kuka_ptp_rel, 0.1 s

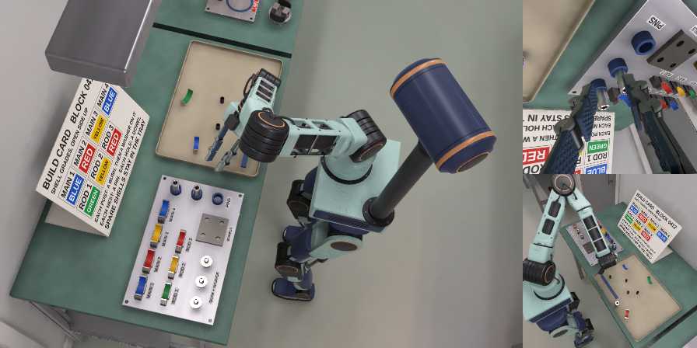R joints -43 54 -71 143 -81 -88 34, 397 55 118, 33 55 -77, -78 62 11, 35. Torso joints 431. Base. Camera 256 789 1641, 0 -43 -90, -97 -21 10

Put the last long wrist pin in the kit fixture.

PTP_REL {A1 0.74, A2 0.51, A3 -2.22, A4 -0.22, A5 -2.84, A6 0.83, A7 2.52}
